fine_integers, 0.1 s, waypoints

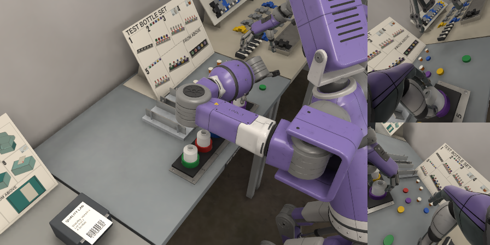R 449 -344 162, 0 0 -100, 87 50 0, 96, tips 15 -12 123, 24 105 124, 6 106 125, -10 40 66. L 418 -157 65, 0 0 -100, -82 57 0, 35, tips 15 -21 124, 24 -71 125, 6 -70 125, -11 -43 56. Base. Camera -17 792 922, 42 -58 -70, -81 -58 -1
44853,-34425,16181,15711,27168,-61,9600,1503,-1228,12299,2375,10539,12434,614,10630,12534,-1006,4034,6595,41783,-15668,6473,14532,-27825,11,3482,1490,-2093,12401,2389,-7136,12539,596,-7013,12499,-1070,-4290,5585,0,0,0

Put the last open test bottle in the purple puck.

45411,-34516,15981,15706,27164,-192,9454,1503,-728,12399,2375,9639,12534,614,10030,12534,-1004,4035,6586,41785,-15686,6475,14530,-27821,-2,2024,1490,-3093,12201,2289,-6536,12439,596,-6613,12399,-1074,-4296,5585,-16,16,2
